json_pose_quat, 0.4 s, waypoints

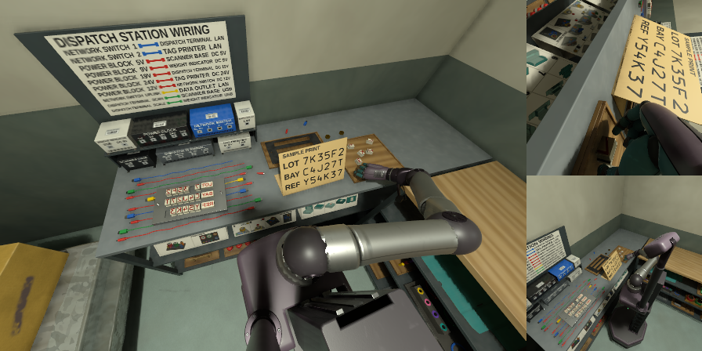R 348 -527 28, 68 -25 -69, 34 94 0, 29, tips 15 16 124, 15 77 125, 6 43 74, -10 40 66, -21 39 60. Base. Camera 8 127 772, 54 -18 -82, -32 -95 0
{"arm": {"position": [0.348, -0.527, 0.028], "rotation": [0.386, 0.162, 0.906, -0.067], "gripper": 0.029, "thumb": [0.015, 0.016, 0.124], "index": [0.015, 0.077, 0.125], "middle": [0.006, 0.043, 0.074], "ring": [-0.010, 0.040, 0.066], "little": [-0.021, 0.039, 0.060]}, "base": [0.000, 0.000, 0.000]}

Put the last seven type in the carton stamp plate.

{"arm": {"position": [0.347, -0.527, 0.025], "gripper": 0.027, "thumb": [0.015, 0.019, 0.124], "index": [0.015, 0.075, 0.125]}}
